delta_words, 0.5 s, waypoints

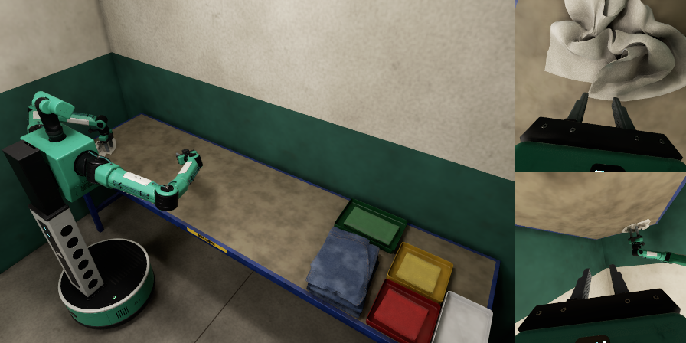R -444 1227 1683, -53 31 79, -83 0 -55, 36. L -1031 1431 2034, 0 100 0, 11 0 99, 46. Base. Camera 1470, 0 63 78, 100 0 0

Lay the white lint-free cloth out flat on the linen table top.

R right 0 L down 25 near 1 close 1 B500500500
